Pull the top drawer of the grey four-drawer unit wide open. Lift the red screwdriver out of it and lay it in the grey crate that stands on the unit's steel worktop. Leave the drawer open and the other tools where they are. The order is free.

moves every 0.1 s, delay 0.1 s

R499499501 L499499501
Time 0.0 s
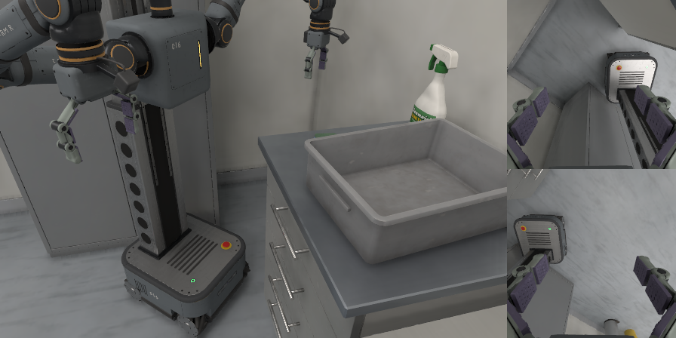C533 R437572381500600500448500415106e370548414 L551596551500600500448500415106e500514610

R500501501
R507510500500501499500
R519525499500503497500
R533544500500506494500
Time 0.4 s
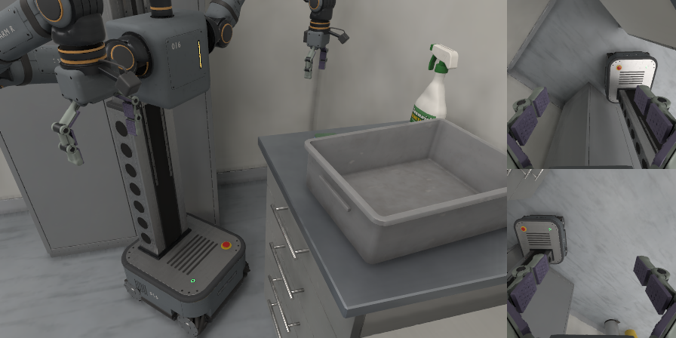C533 R438574381500600500447500415106e370548414 L550596551500600500448500415106e500513610

R547562503500509491500 L500500501
R559576510501511486500e518560484
R568585521504513483500e517568489
R573588534507515479500
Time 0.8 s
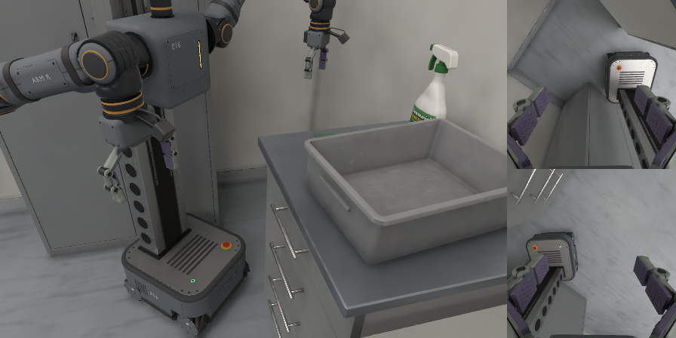C533 R454596382511599501439507421106e374558410 L551596551500600500448500415106e500514610

R575584547510517476500
R572575557513519473500
R566560563516520472500
R557544564518521473500
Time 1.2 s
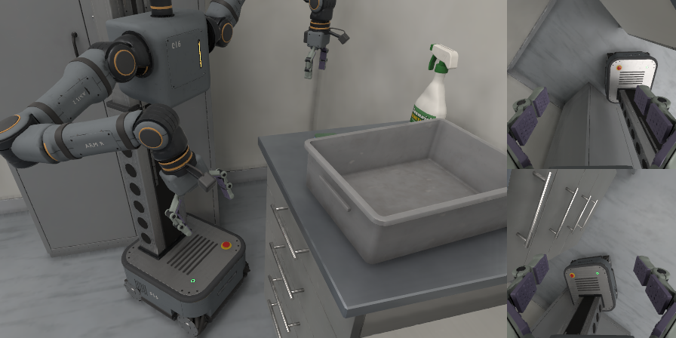C533 R479624398537592508430534437106e379585411 L551596551500600500448500415106e500513610

R547528559518519475500
R537516551517517479500
R526507539514513483500
R517502526510509488500
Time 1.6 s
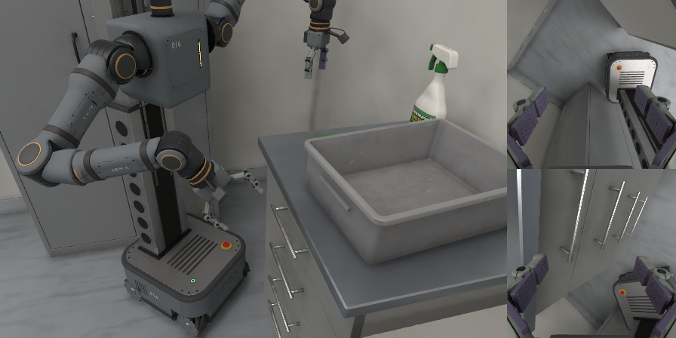C533 R494635417563577514432563463106e380606421 L551596551500600500448500415106e500513610

R508499513506505493500
R503499505
hold
hold
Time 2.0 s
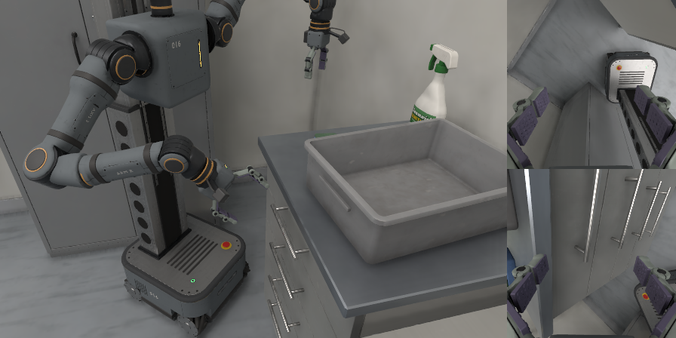C533 R498635422570570515435571472106e379611426 L551596551500600500448500415106e500513610

hold
hold
hold
R498498501
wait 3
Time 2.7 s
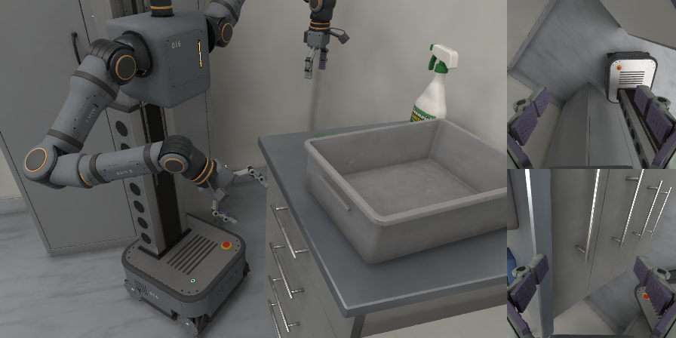C533 R498635422570570515435571472106e379611425 L551596551500600500448500415106e500513610

hold
L499498501
L499496501
L499494501
Re501499505 L499492500e500493498
Re501499507 L499490500e501490498
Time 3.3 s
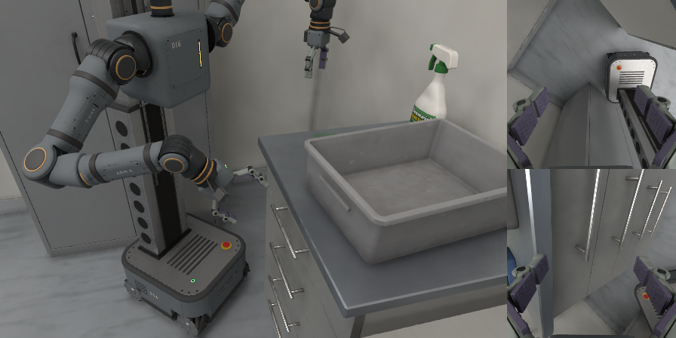C533 R498635422570570515435571472106e379611425 L551595551500600500448500415106e500513610

Re501498510 L499488501e502487499
Re502498511 L499487501e501486499
R499500500e502498512 L499485501e501485499
Re502497513 L499483501e501483499
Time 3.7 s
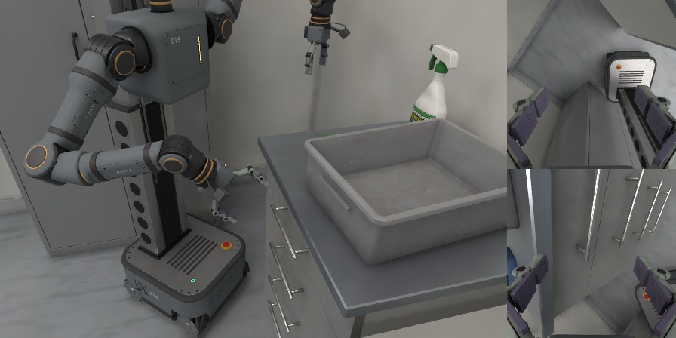C533 R498635422570570515435571472106e379610428 L551592551500600500448500415106e500509610

Re502496515 L499481501e501481499
Re503494516 L499479500e501479499
Re503493517 L499478500e501477498
Re503492517 L499477500e501476498
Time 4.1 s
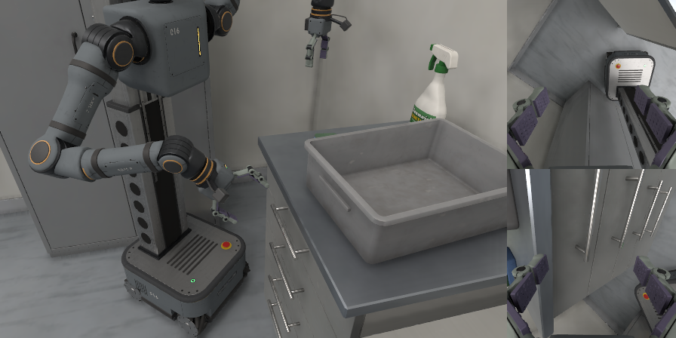C533 R498635422570570515435571472106e380608432 L551586551500600500448500415106e500503610

Re504491518 L499476501e501475499
Re504489518 L499474501e501474499
Re505488519 L499473501e500473499
Re505487518 L499472501e500473499
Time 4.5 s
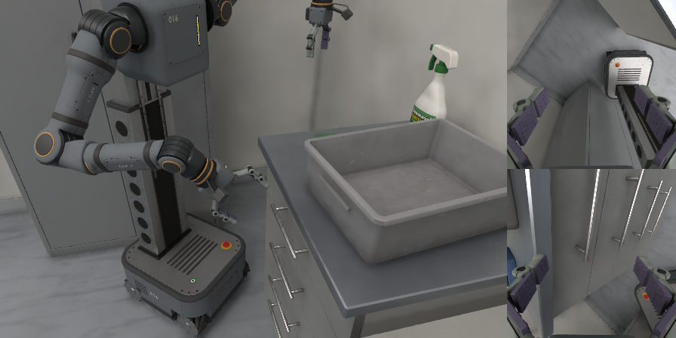C533 R498635422570570515435571472106e381605438 L551578551500600500448500415106e500495610

Re505486517 L499471501e499472498
Re505485516 L499470501e499472498
Re505484516 L499470500e499472498
Re506483515 L498470500e499471498
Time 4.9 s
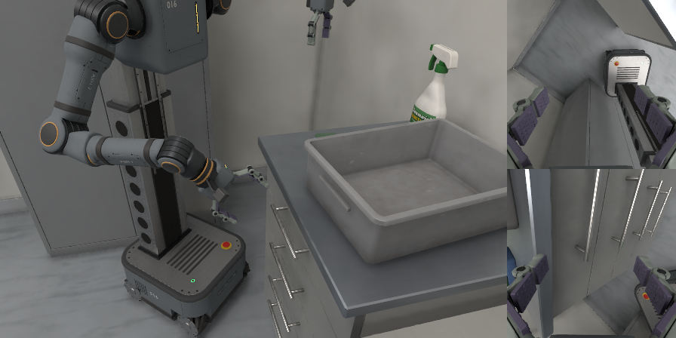C533 R498635422570570515435571472106e382600444 L551568552500600500448500415106e500486610

Re506482515 L498470500e499471498
Re507482514 L499471501e500472498
Re507482513 L499472501e500473499
Re507481512 L499473501e501474499
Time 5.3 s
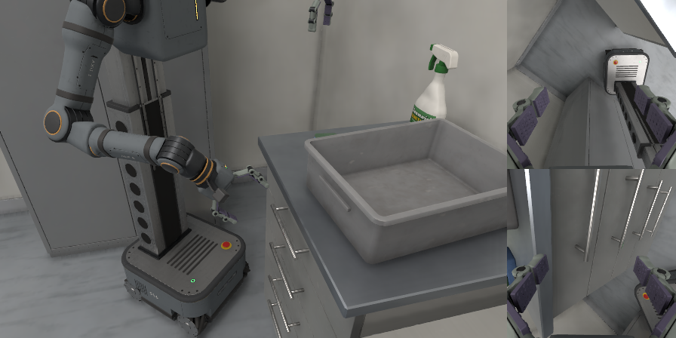C533 R497635422570570515435571472106e384594449 L551558551500600500448500415106e499476610

Re508480511 L499474501e501473499
Re508479511 L499473501e501473499
Re508479510 L499473500e501472498
Re508479509 L499473500e500473498
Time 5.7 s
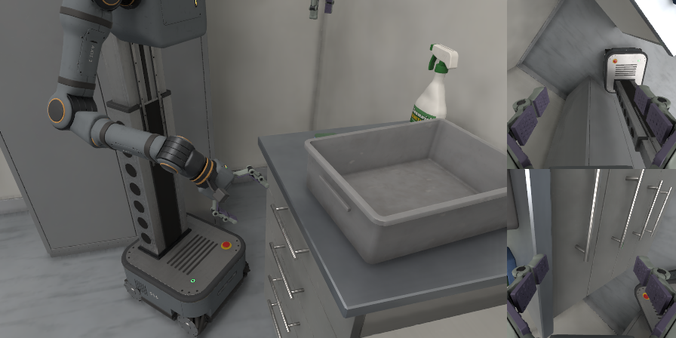C533 R498635422570570515435571471106e387587453 L551549552500600500448500415106e499467610

Re508479508 L498474500e500473498
Re509479508 L498475501e501475499
Re509478507 L498476501e502475500
Re510478506 L499477501e503476500
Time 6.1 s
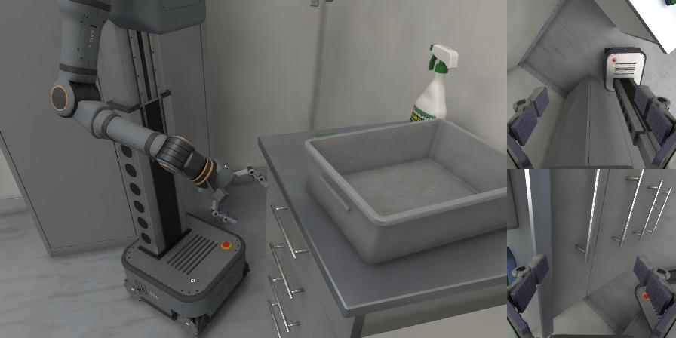C533 R498635422570570515435571472106e390580455 L551540551500600500448500415106e499458610

Re510479505 L499479501e503477499
Re509481504 L499481500e502479499
Re507484503 L498483500e501482499
Re506487502 L498484500e501484499
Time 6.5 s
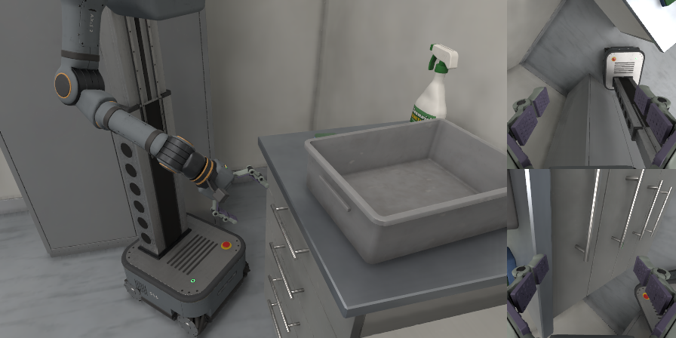C533 R498635422570570516435571472106e393573457 L551533552500600500448500415106e500450610

Re505489502 L498486501e500486499
Re505490502 L499488501e500488498
R499498501 L499490501
Re503494501 L499492500e501492498
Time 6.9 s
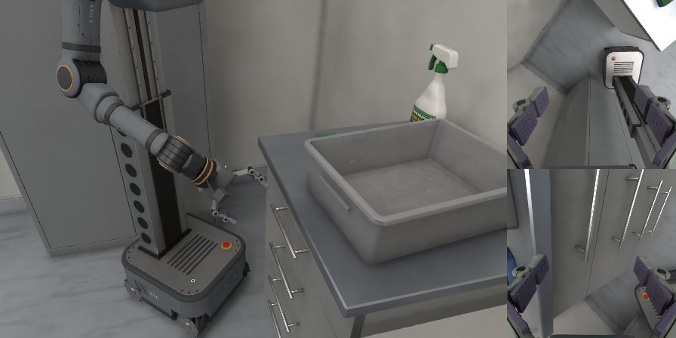C533 R498635422570570515435571472106e395568458 L551528551500600500448500415106e500446610

R499498500 L499494500
hold
hold
L498498501
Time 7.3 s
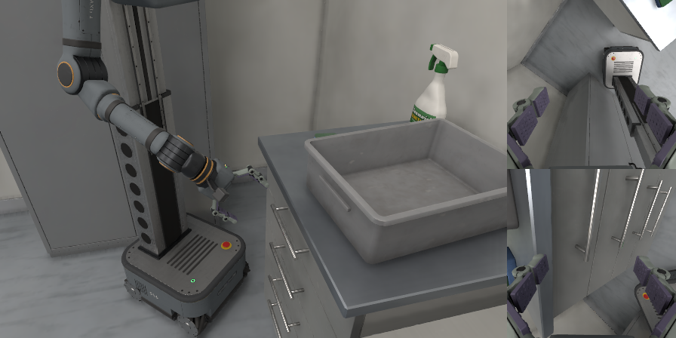C533 R497635422570570515435571472106e396567458 L551526551500600500448500415106e500444610

hold
hold
hold
R502502502501501499460
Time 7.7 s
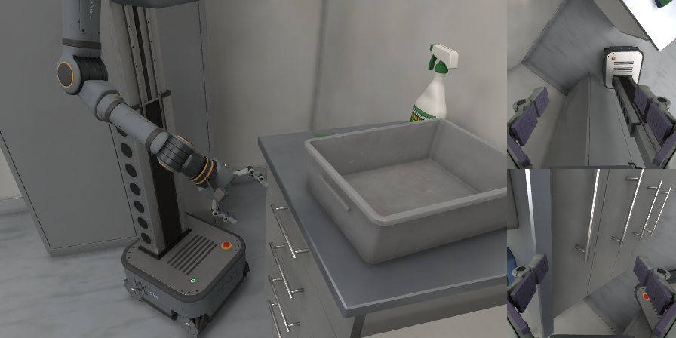C533 R497635422570570515435571472106e396567458 L551526551500600500448500415106e500444610

R505505503503502498460
R509508505504503498460
R511510505505503498500
R511511506506503498460
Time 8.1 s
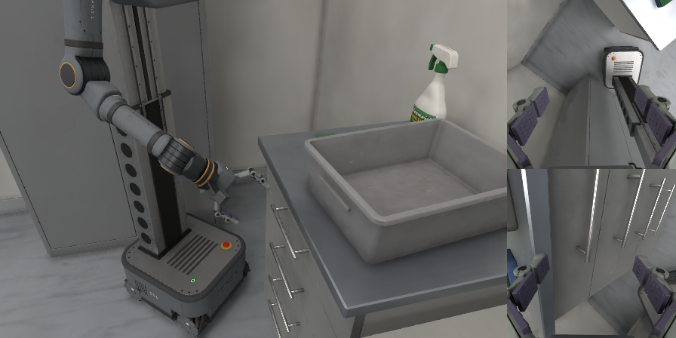C533 R499637423571569516436572475101e398567459 L551526551500600500448500415106e500444610

R511512505506504498460
R512512505505504498460
R514513505504503498466
R516515505
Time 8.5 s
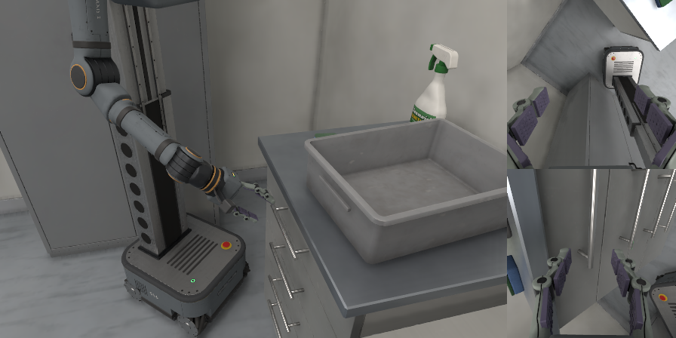C533 R503641425573566517437575482047e403568459 L551526552500600500448500415106e500444610

R518517505
R519517506
R518516506
R515512505
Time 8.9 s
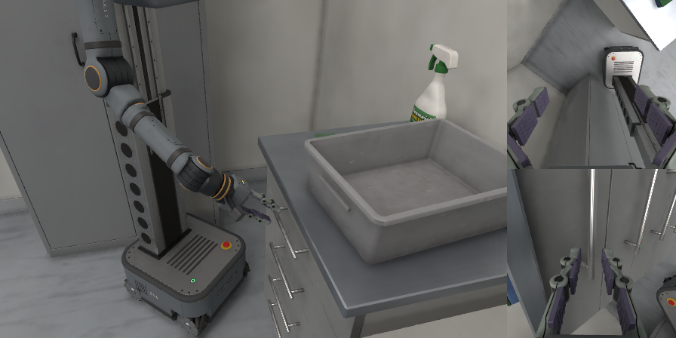C533 R510647426575564518438577485028e412568459 L551526552500600500448500415106e500444610

R512509504
hold
R503501501
hold
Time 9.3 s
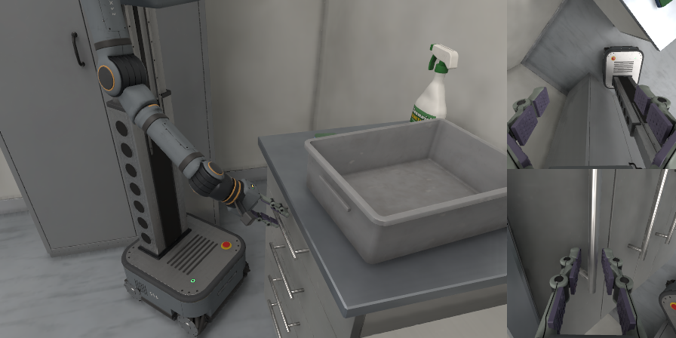C533 R515651428574564518438577485028e420567458 L551526552500600500448500415106e500444610

R499499500500500500472
R499499500
hold
hold
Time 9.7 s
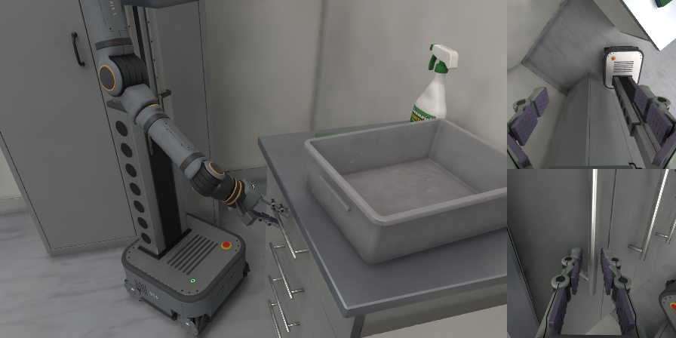C533 R515651428574565518437576485021e420567458 L551526552500600500448500415106e500444610

hold
hold
hold
hold
R494497500
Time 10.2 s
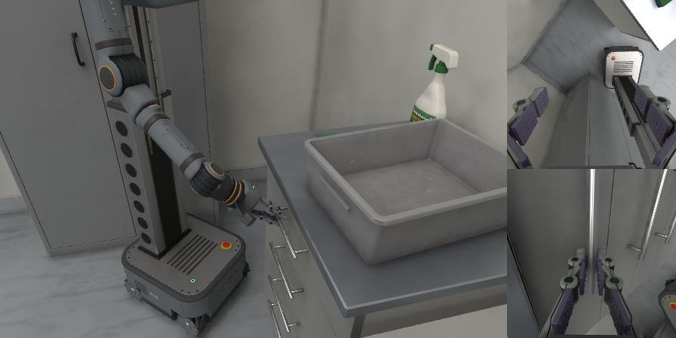C533 R515651428574565518437576485011e420567458 L551526551500600500448500415106e500444610

R487498498
R477498495500500501500
R467498492499500503500
R456498489499500507500
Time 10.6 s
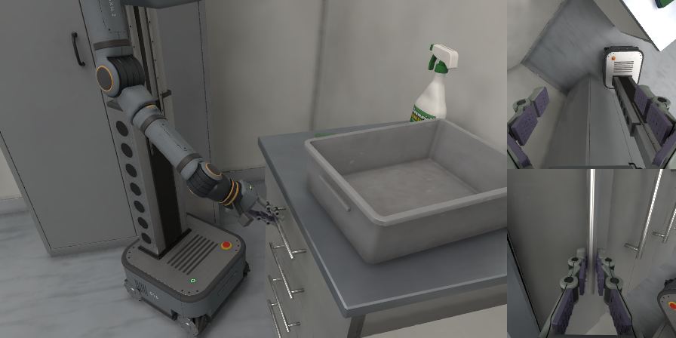C533 R512651427574565518437576485011e417567459 L552526551500600500448500415106e500444610

R448498487498500509500
R441499486497500511500
R437499485497500513500
R433499483497500514500
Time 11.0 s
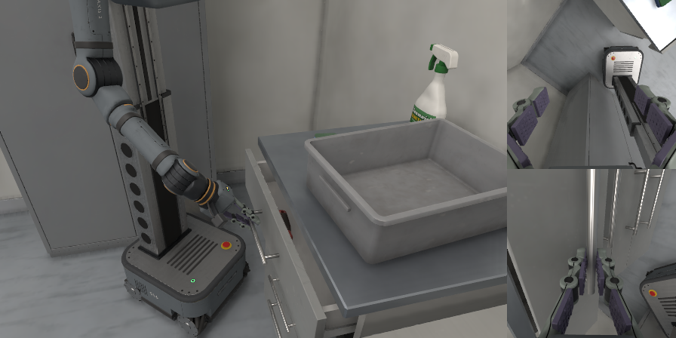C533 R494651423567573516429569483011e404568459 L551526551500600500448500415106e499444610

R431500483497500515500
R431500483497500515500
R431501483496500515500
R429501482496500515500
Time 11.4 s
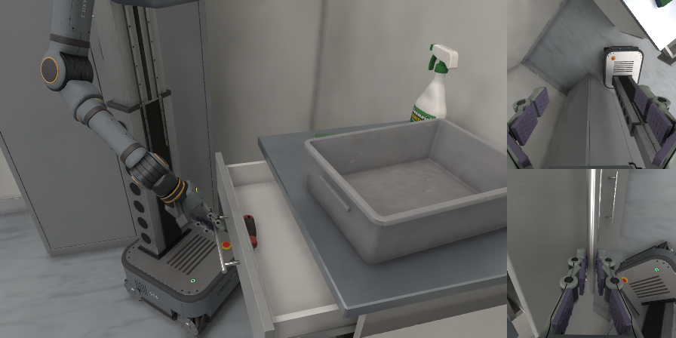C533 R472651418554583513419555481011e388564456 L551526552500600500448500415106e500444610

R427501482496500515500
R427501482496500516500
R428501483497500516500
R429502484497500516500
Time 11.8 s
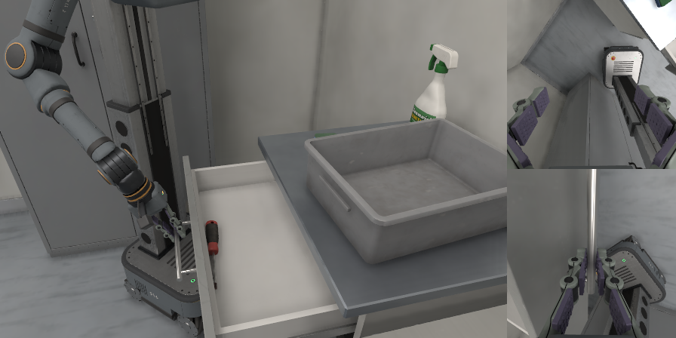C533 R448651412539592509411540478011e374557451 L551526552500600500448500415106e500444610

R429502484497500515500
R430502484497500515500
R433501484497500515500
R439502485497500514500
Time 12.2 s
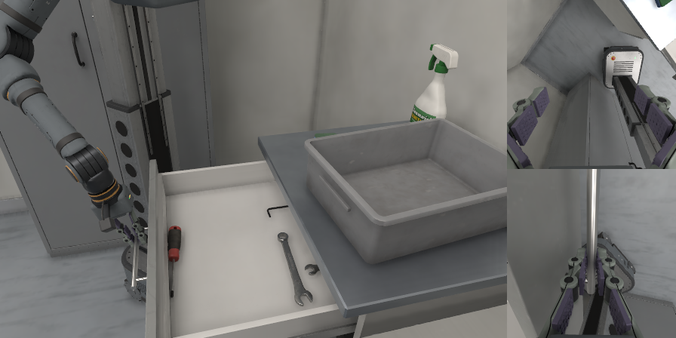C533 R425651406523597505406524477011e364547445 L551526552500600500448500415106e500444610

R446502485497500513500
R454501488498500511500 L499499500
R462501490498500509500
R472500493
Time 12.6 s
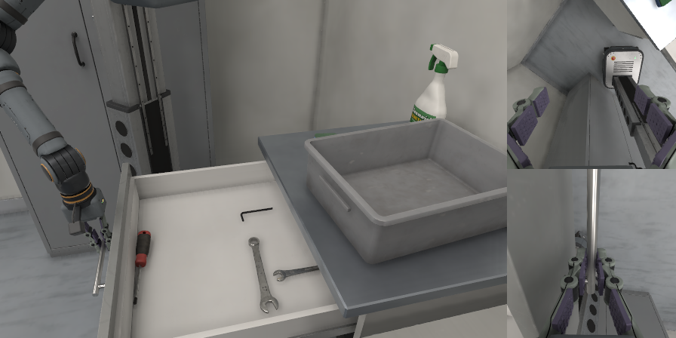C533 R408651402510599502403510477011e359539441 L551526552500600500448500415106e500444610

R481499495499500505500
R488499497
hold
hold
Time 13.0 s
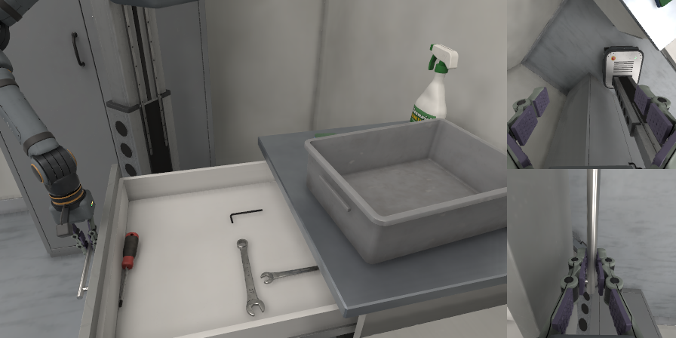C533 R402651401506600502403506477011e357537440 L551526551500600500448500415106e500444609

hold
R499499501500500500500
hold
hold
hold
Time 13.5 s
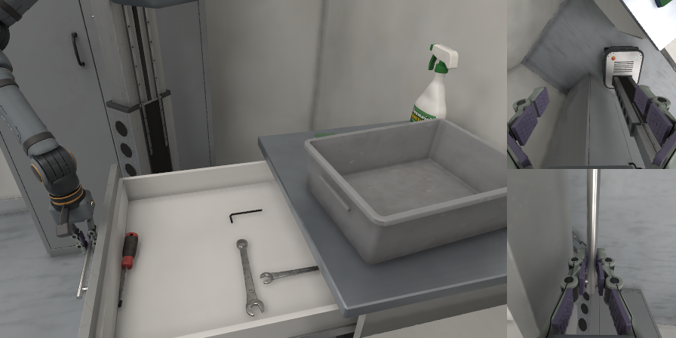C533 R402651401506600502403506477011e357536440 L551526551500600500448500415106e500444610

R499499501500500500515
R499499501500500500513
hold
hold
hold
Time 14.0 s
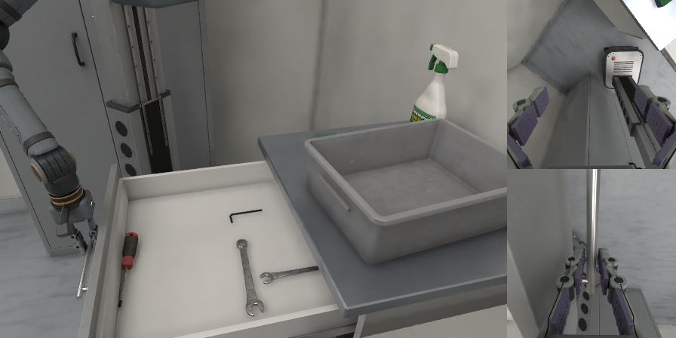C533 R402651401506600502403506477023e357536440 L551526551500600500448500415106e500444610

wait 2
R498492500
R495484500499500501500
R492473498499499503500
R490467498500498506500
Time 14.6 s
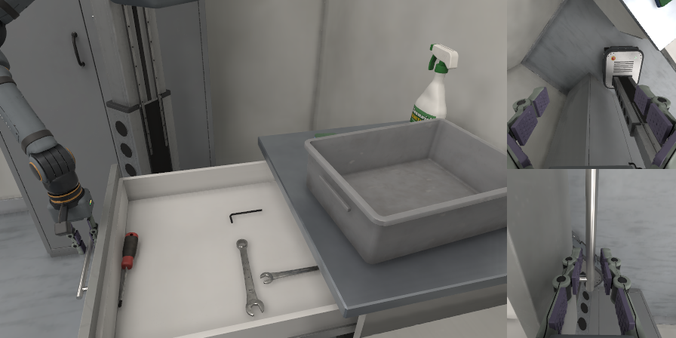C533 R401649401505600501403505477024e356534438 L551526551500600500448500415106e500444610

R491464498502496511500
R493465501503494517500
R499465504503493520500
R506463507502493522495
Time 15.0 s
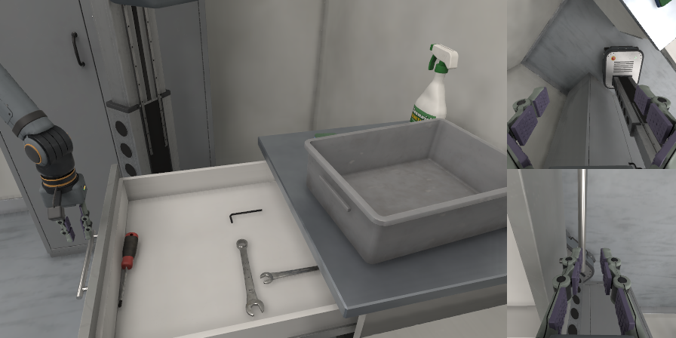C533 R399638400494600502404495473024e358518426 L550526551500600500448500415106e500444610

R518462514501493519500
R530463521499493515486
R540474530498494508500
R547488536497495501489
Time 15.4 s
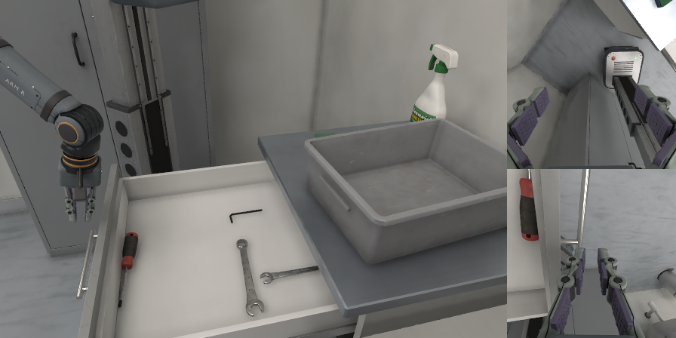C533 R404626404472596502410474464011e361519423 L551526551500600500448500415106e500444610

R548508539497497496500
R545523538497498494500
R535534534497499495500
R525538529497499497500
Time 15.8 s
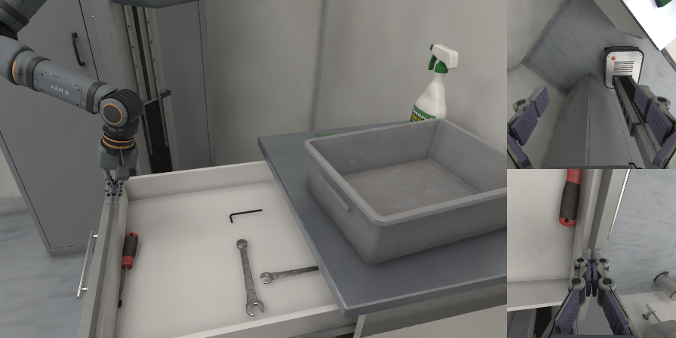C533 R419626416473596497411474461000e362543442 L551526551500600500448500415106e500444610

R516533522
R510525517498499500500
R505514510
hold
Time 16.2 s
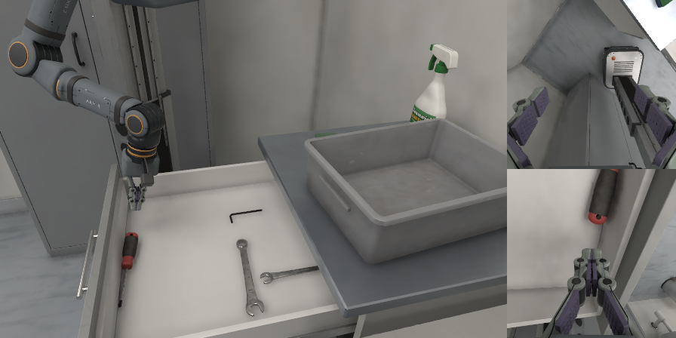C533 R426637424475597495411475461000e370558461 L551526552500600500448500415106e500444610

hold
R499500501500500500500
hold
hold
R497504499
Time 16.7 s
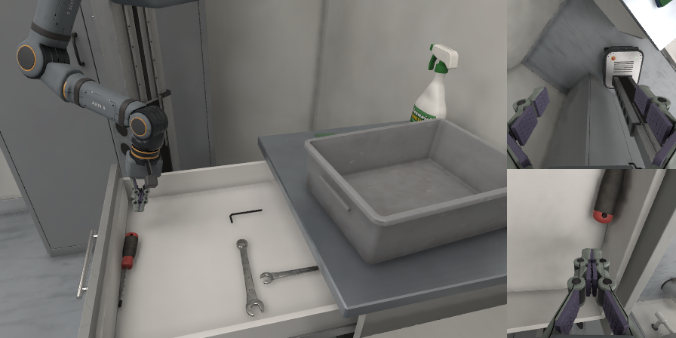C533 R426639425475597494412475461000e372560464 L551526551500600500448500415106e500444610

R493509497
R488516495
R486520494
R487523494
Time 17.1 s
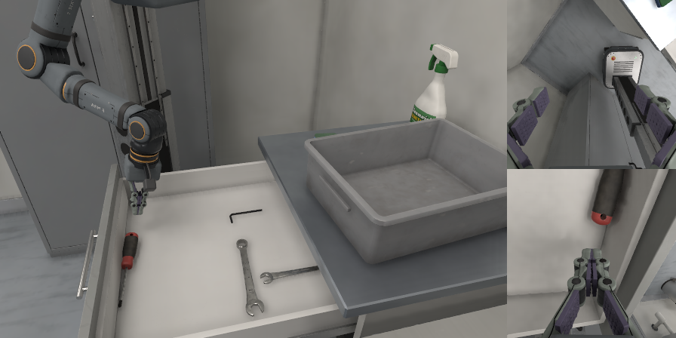C533 R425642424475597494412474461000e372560464 L551526552500600500448500415106e500444610

R490522495
R493521495
R496518495
R498513492
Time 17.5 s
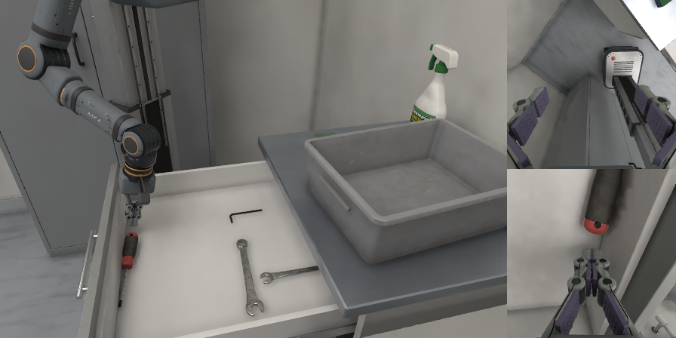C533 R421650422475597494412474461000e373560464 L551526551500600500448500415106e500444610

R500508489
R503503486500499499500
R508501486501497499500
R511499488501495498500
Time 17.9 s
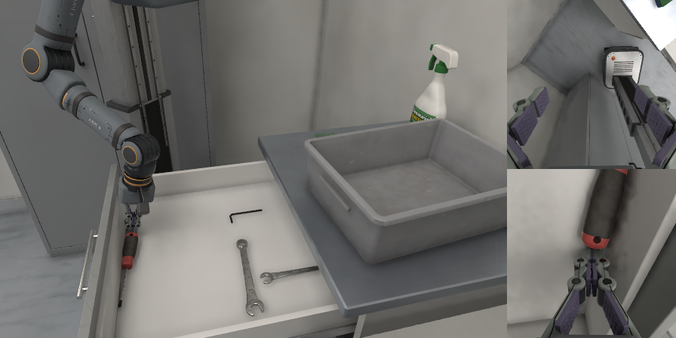C533 R421654419475597494412475461000e375561462 L551526551500600500448500415106e500444610

R515499489502493497500
R516499490502492496500
R517499489502492496500
R516499490502492496500
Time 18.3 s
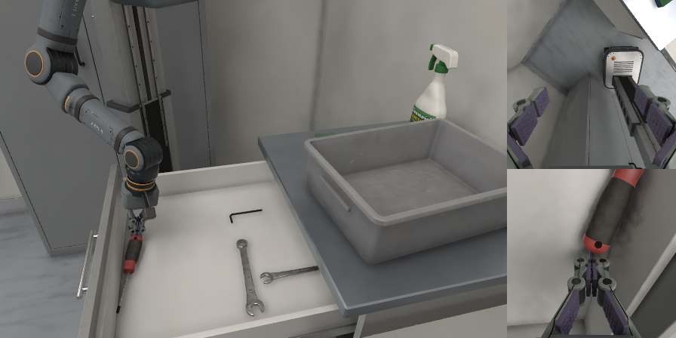C533 R426654415478597495414478454000e379562459 L551526551500600500448500415106e500444610

R516500490502492496500
R517499491503492496500
R517499491503492496500
R514499493502493497500
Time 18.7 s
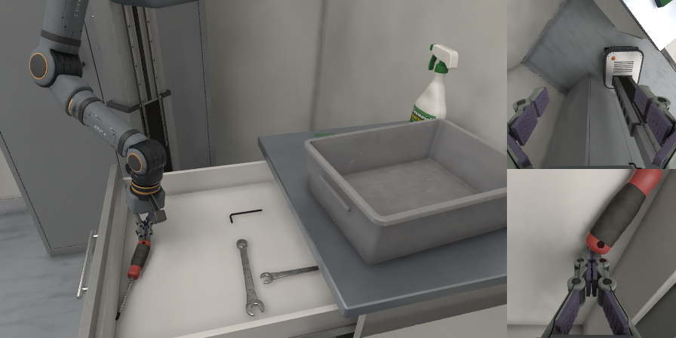C533 R432654411483598496418483445000e382563457 L551526551500600500448500415106e500444610

R509499494501495497500
hold
hold
hold
